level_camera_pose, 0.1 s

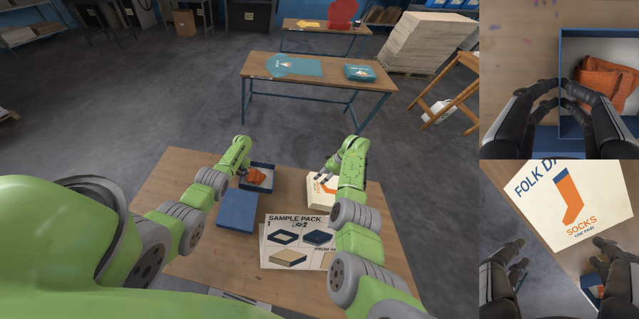R 445 706 457, 0 99 17, -68 12 -72, 105, tips 19 -60 147, 18 60 147, -18 60 147, -18 -60 147. L 12 813 530, 0 100 0, 97 0 -23, 0, tips 18 7 146, 18 -6 147, -18 -6 147, -18 7 146. Base. Camera 856, 0 79 61, 100 0 0
R611676364500599517432512428105t500500500i500500500m500500500r500500500 L503703383500600500597500477000t500500500i500500500m500500500r500500500 B500500500

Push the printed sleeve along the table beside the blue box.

R619677360501599516440513421104 L503703382t500487493i500520489m500519490r500482490
